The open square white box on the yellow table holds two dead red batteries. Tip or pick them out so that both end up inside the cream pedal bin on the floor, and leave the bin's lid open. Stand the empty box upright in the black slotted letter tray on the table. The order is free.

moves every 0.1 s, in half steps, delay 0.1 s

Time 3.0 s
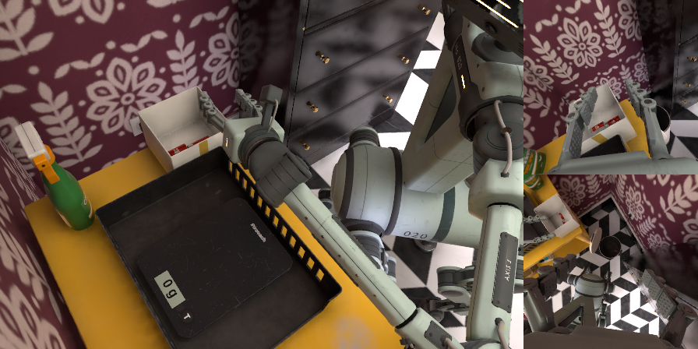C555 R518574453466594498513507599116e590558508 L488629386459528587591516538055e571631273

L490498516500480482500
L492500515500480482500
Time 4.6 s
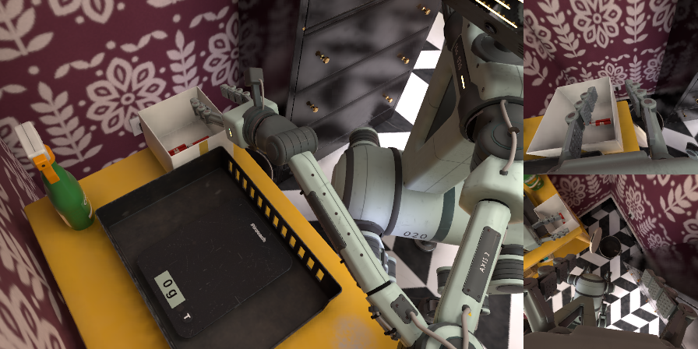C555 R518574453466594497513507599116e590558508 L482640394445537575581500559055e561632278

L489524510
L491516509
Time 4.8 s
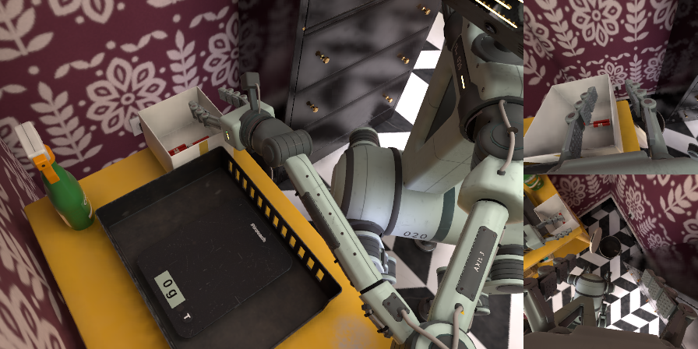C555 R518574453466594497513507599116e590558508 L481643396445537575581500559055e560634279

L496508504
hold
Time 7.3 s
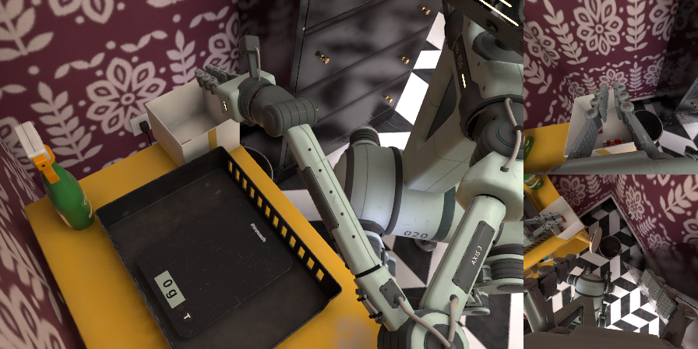C555 R518574453466594497513507599116e590558508 L481626396445537575581500559011e556629281

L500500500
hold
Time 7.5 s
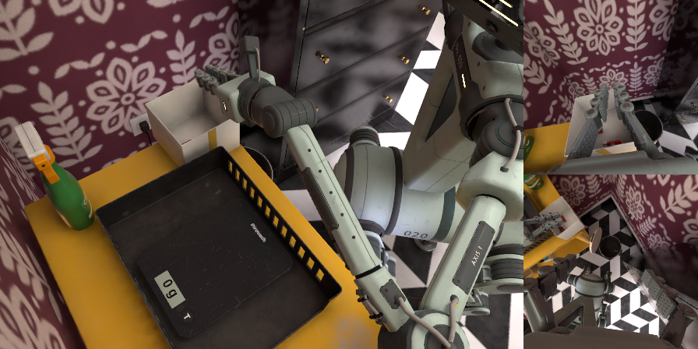C555 R518574453466594497513507599116e590558508 L481626396445537575581500559007e556629281

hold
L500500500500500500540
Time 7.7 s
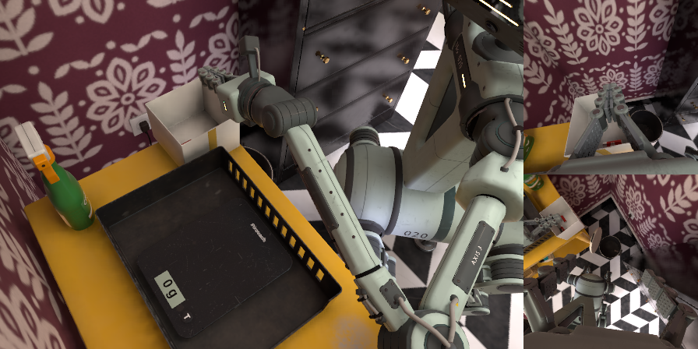C555 R518574453466594497513507599116e590558508 L481626396445537575581500559000e556629281

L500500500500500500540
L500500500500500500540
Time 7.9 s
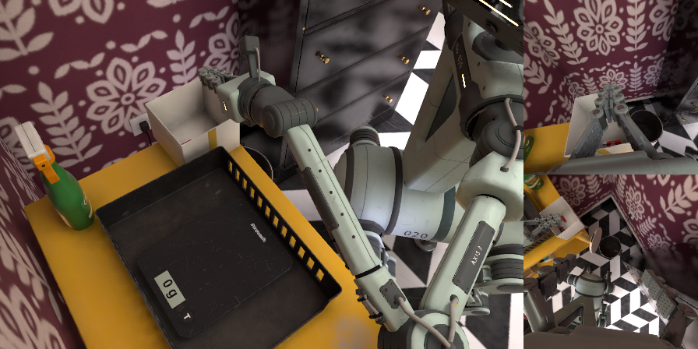C555 R518574453466594497513508599116e590558508 L481626396445537575581500559000e556629281

L500500500500500500540
L500500500500500500540
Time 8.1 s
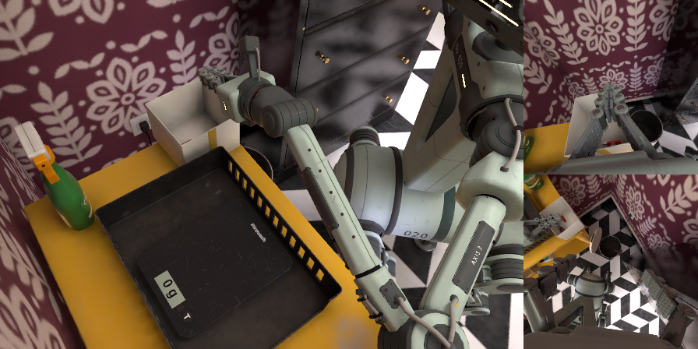C555 R518574453466594497513507599116e590558508 L481626396445537575581500559002e556629281

L500500500500500500540
L500500500500500500540
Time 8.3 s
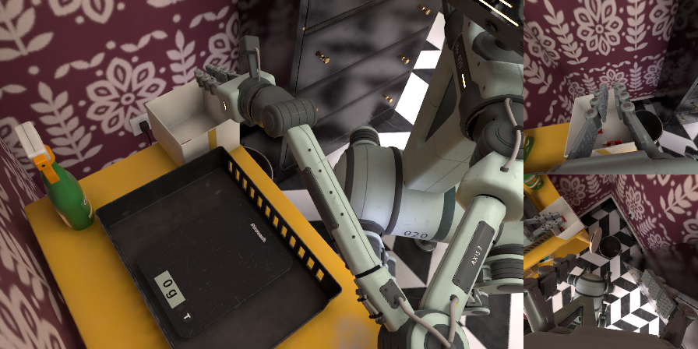C555 R518574453466594497513508599116e590558508 L481626396445537575581500559026e556629281

L500500500500500500529
hold
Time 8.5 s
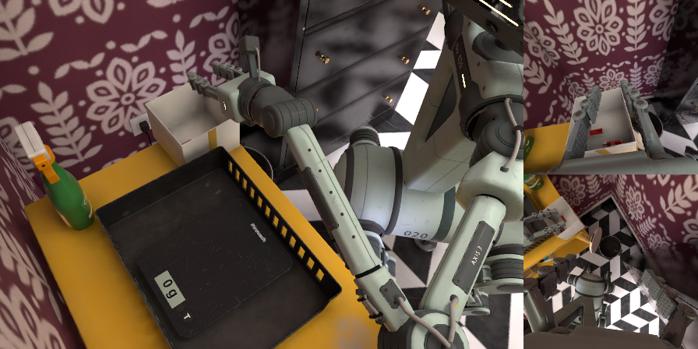C555 R518574453466594497513508599116e590558508 L481626396445537575581500559054e556629281

hold
L502502499
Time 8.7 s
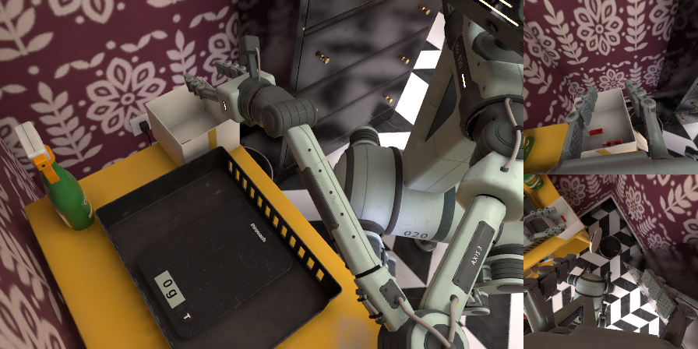C555 R518574453466594497513508599116e590558508 L481626396445537575581500559055e556629281

L510510502500498500500
L519522506500494500500
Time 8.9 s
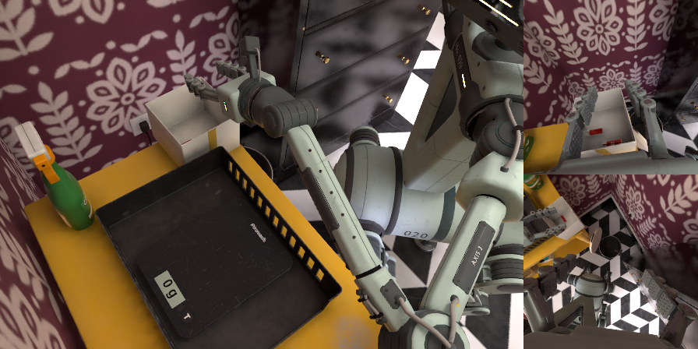C555 R518574453466594497513508599116e590558508 L482627397445537574580500560055e556629281

L523536511500494500500
L521544516500494500500
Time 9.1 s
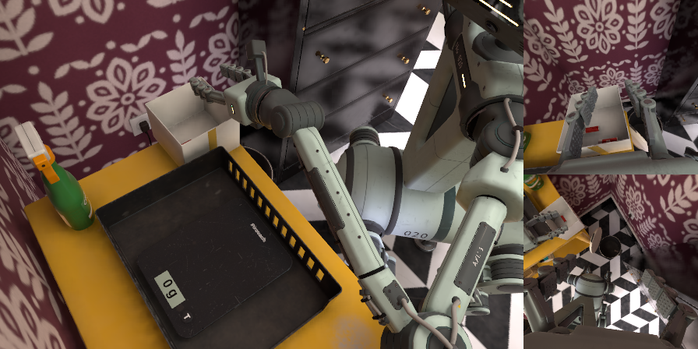C555 R518574453466594497513508599116e590558508 L484631398443537573579500562055e557630280

L507546519
L495542521
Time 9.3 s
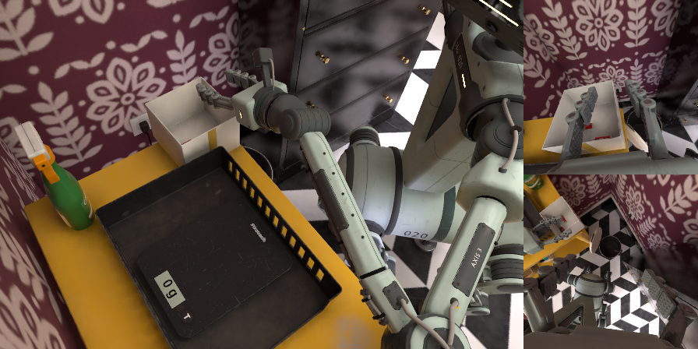C555 R518574453466594497513508599116e590558508 L485636400441537572578500563055e556632281

L488536517
L489530514
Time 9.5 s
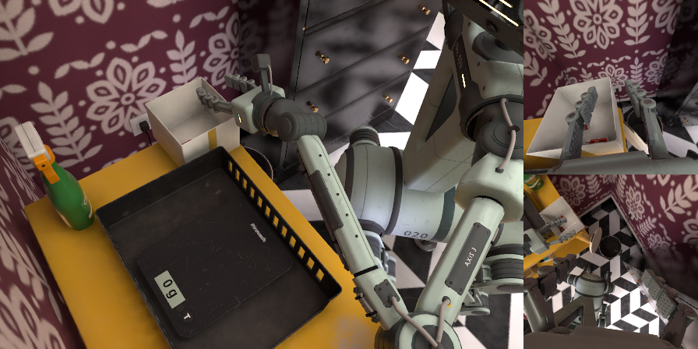C555 R518574453466594497513508599116e590558508 L484640402441537572578500563055e555634282

L492524511
L495518507e495500503
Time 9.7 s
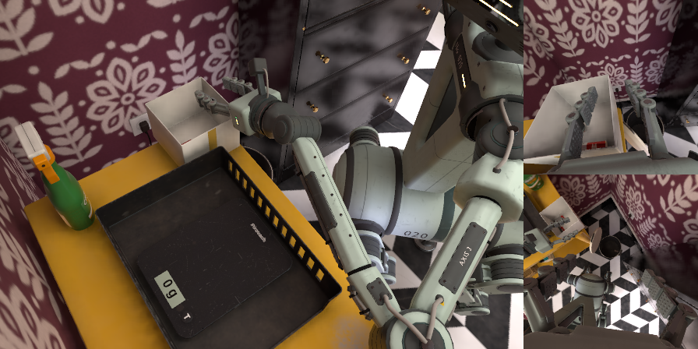C555 R518574453466594497513507599116e590558508 L483643403442537572578500563055e554636283

L497510504e496494502
hold
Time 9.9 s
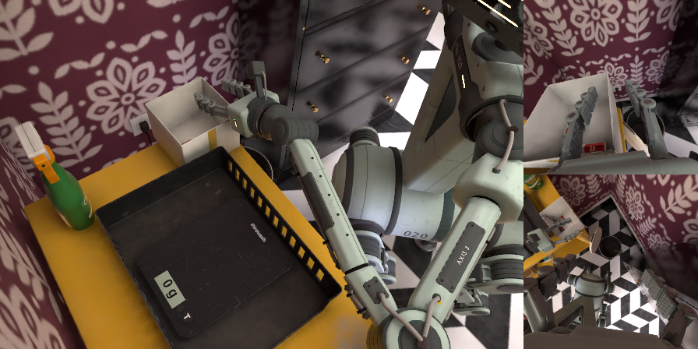C555 R518574453466594497513508599116e590558508 L483644404442537572578500563055e553635283

hold
R500500500 L500500500500500500460
L500500500500500500460
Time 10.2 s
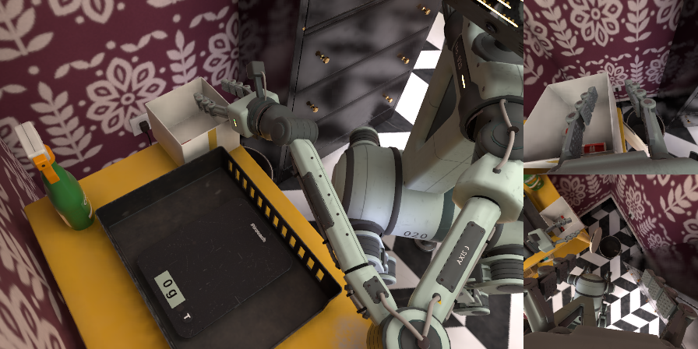C555 R518574453466594497513508599116e590558508 L483644404441537572578500563055e553635283

L500500500500500500460
hold
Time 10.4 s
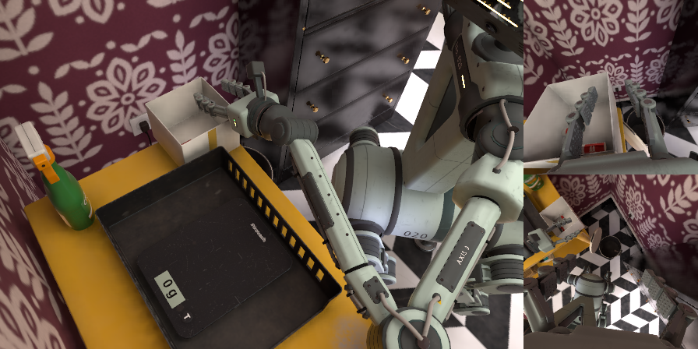C555 R518574453466594497513508599116e590558508 L483644404441537572578500563049e553635283

L500500500500500500460
L500500500500500500462
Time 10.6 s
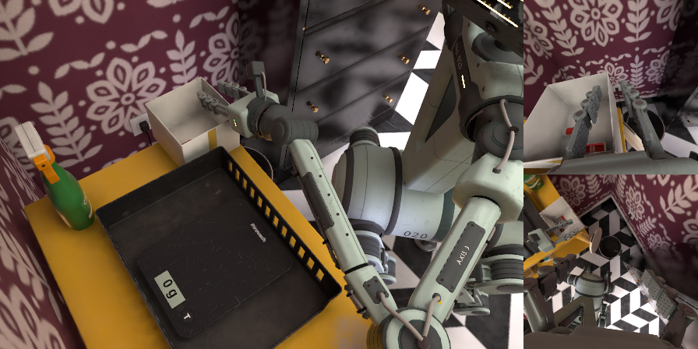C555 R518574453466594497513508599116e590558508 L483644404441537572578500563024e553635283

hold
hold
